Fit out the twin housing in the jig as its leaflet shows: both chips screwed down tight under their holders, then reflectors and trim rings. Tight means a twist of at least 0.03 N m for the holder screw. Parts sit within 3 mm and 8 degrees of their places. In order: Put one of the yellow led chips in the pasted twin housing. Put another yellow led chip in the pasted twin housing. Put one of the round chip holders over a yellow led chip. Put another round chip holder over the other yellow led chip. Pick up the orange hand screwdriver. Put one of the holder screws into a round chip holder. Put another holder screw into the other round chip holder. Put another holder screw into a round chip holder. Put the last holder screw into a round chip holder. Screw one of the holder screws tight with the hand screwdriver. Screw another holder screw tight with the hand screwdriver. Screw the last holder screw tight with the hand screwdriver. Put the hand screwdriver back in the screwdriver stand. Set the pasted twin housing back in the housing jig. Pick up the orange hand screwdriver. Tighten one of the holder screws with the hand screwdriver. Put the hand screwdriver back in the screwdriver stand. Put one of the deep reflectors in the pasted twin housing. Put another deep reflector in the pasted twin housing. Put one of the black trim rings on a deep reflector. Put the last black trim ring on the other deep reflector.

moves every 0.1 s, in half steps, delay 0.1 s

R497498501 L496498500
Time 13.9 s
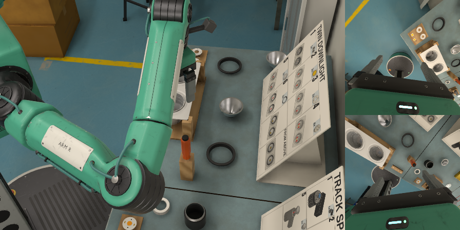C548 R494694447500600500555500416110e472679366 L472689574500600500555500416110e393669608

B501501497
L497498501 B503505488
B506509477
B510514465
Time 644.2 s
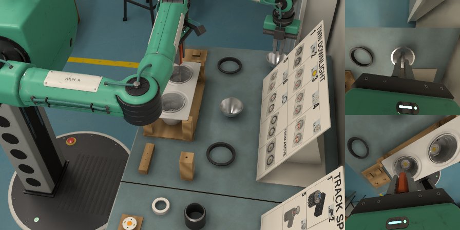C548 R493737523501600499450500413025e471689433 L577753545500600500594500465009e496698590

R496502499500518500500
R496502499500518500500
R496502499500516500500
R496502499500516500500
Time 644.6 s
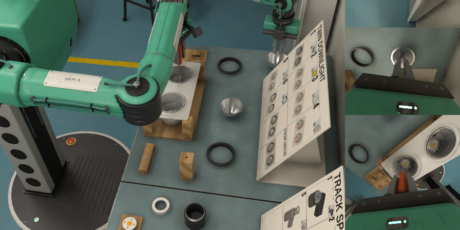C548 R493737522501600499440500420025e471689433 L577753545500600500594500465009e496698590

R498502499499516502500
R498502499499518502500
R496502499500518500500
R496502499500516500500
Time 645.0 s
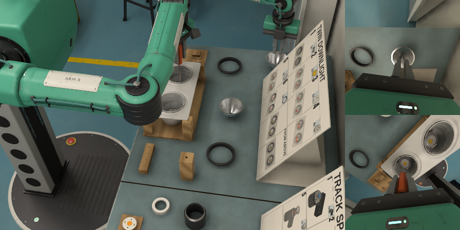C548 R493737523500600499431499428025e471689433 L577753545500600500594500465009e496698590

R496502499500516500500
R496502499500518500500
R496502499500516500500
R496502499500516500500
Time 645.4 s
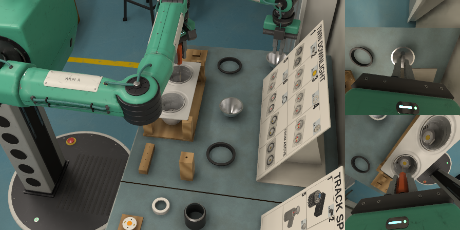C548 R493737522501600499422500437025e471689433 L577753545500600500594500465009e496698590

R498502499499518502500
R498502499499518502500
R496502499500516500500
R496502499500516500500
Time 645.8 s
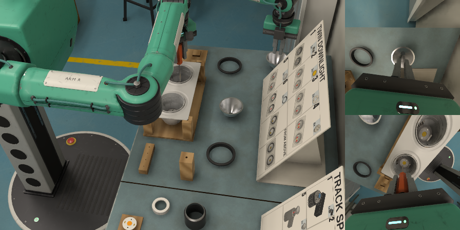C548 R493737523500600499415499447025e471689433 L577753545500600500594500465009e496698590

R496502499500516500500
R496504499500516500500
R496502499500516500500
R496502499500518500500
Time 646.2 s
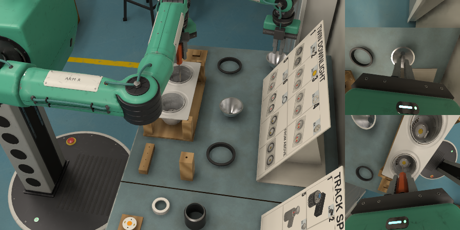C548 R493737522500600499410500457025e471689433 L577753545500600500594500465009e496698590

R496502499500518500500
R496502499500516500500
R498502499499516502500
R498502499499516502500
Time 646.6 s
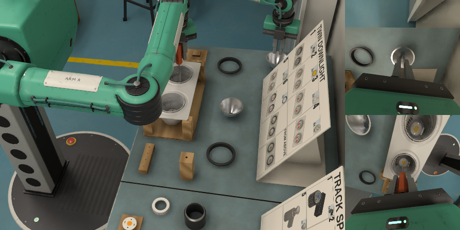C548 R493737522500600499405500469025e471689433 L577753545500600500594500465009e496698590

R496502499500516500500
R496502499500518500500
R496502499500518500500
R496502499500516500500
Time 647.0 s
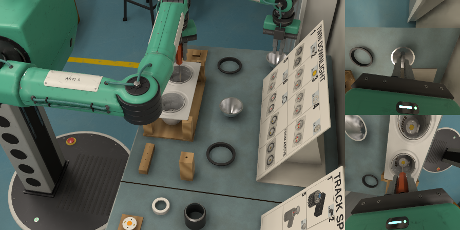C548 R493737522500600499402499481025e471689433 L577753545500600500594500465009e496698590

R496504499500516500500
R496502499500516500500
R496502499500516500500
R496502499500516500500
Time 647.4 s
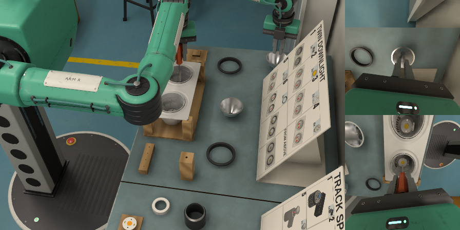C548 R493737522500600499400500493025e471689433 L577753545500600500594500465009e496698590

R496502499500518500500
R496502499500518500500
R498502499499516502500
R498502499499516502500
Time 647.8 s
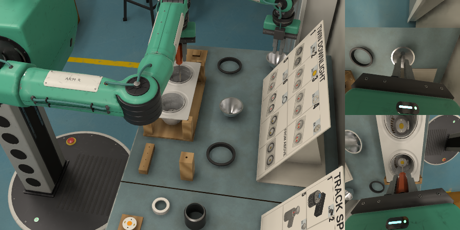C548 R493737522500600499400500505025e471689433 L577753545500600500594500465009e496698590

R496502499500516500500
R496502499500516500500
R496502499500518500500
R496502499500514500500
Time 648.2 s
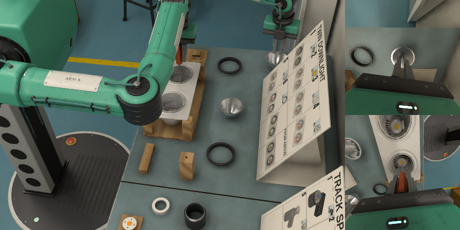C548 R493737522499600499401499517025e471689433 L577753545500600500594500465009e496698590

hold
hold
hold
R496504499
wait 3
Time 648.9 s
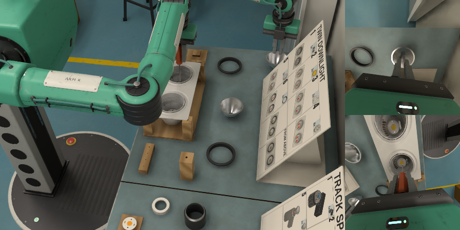C548 R493737522499600499403500523025e471689433 L577753545500600500594500465009e496698590

R498502499
hold
hold
R496504499
hold
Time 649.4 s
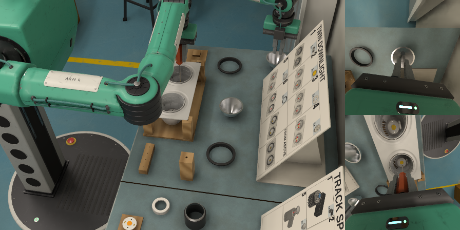C548 R493737522499600499403499523025e471689433 L577753545500600500594500465009e496698590

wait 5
R496506499
R496506499500504500500
R496506499500524500500
R496508499500544500500
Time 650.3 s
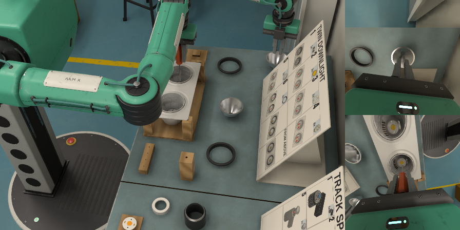C548 R493737522499600499403500526025e471689433 L577753545500600500594500465009e496698590

R498508499499554502500
R498506499499556502500
R496506499500556500500
R496506499500556500500
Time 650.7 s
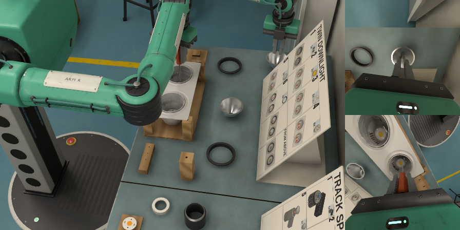C548 R493737522498600499421499561025e471690433 L577753545500600500594500465009e496698590

R496508499500556500500
R496506499500558500500
R496506499500558500500
R498506499499556502500
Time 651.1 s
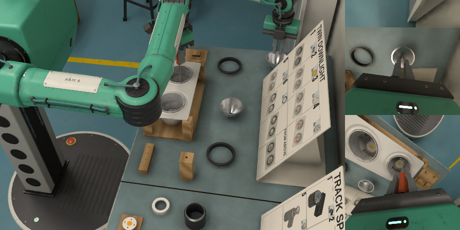C548 R493737522498600500452499587025e471690433 L577753545500600500594500465009e496698590

R497508501497556501500
R496506500498558499500
R496506499500556500500
R496508499500556500500
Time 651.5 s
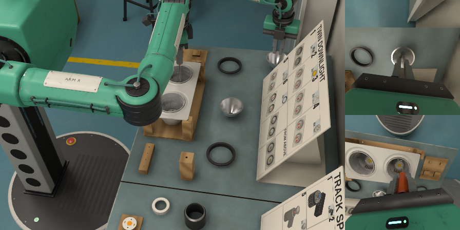C548 R493737523498600500491500600025e471690433 L577753545500600500594500465009e496698590

R496506499500556500500
R496506499500558500500
R498508499499558502500
R498506499499556502500
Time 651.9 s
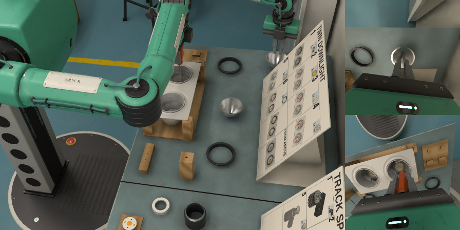C548 R493737522498600501532500595025e471690432 L577753545500600500594500465009e496698590

R496506499500556500500
R496508499500556500500
R496506499500558500500
R498506499499558502500
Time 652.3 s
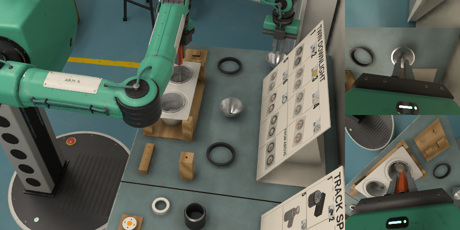C548 R493737523498600502567500575025e471690432 L577753545500600500594500465009e496698590

R498508499499556502500
R496506499500552500500
R496498499500530500500
R496496499500506500500
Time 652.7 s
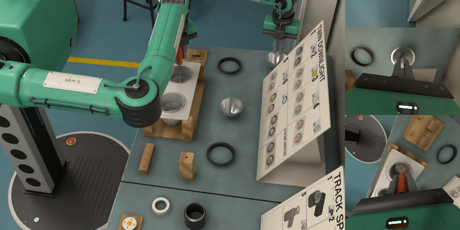C548 R493737523499600502590500544025e471690432 L577753545500600500594500465009e496698590

R496496499500494500500
R498496499500492500500
R498494499500494500500
R498494499
